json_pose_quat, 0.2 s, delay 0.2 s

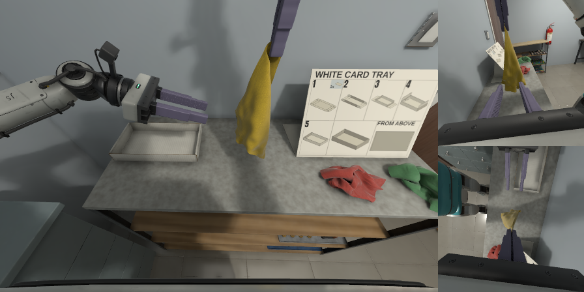R 478 -110 1264, 0 0 -100, 100 -2 0, 2. L 475 43 1121, 7 -94 -34, -100 -7 -1, 45. Base. Head 0 49. Camera 148 0 1355, 66 0 -75, 0 -100 0
{"right": {"position": [0.478, -0.110, 1.264], "rotation": [0.000, -0.715, -0.699, -0.003], "gripper": 0.002}, "left": {"position": [0.475, 0.043, 1.121], "rotation": [0.390, 0.598, -0.559, 0.422], "gripper": 0.045}, "base": [0.000, 0.000, 0.000], "head": [0.000, 0.848]}

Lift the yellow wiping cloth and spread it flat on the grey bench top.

{"right": {"gripper": 0.001}, "left": {"rotation": [0.390, 0.598, -0.559, 0.421]}, "head": [0.003, 0.847]}
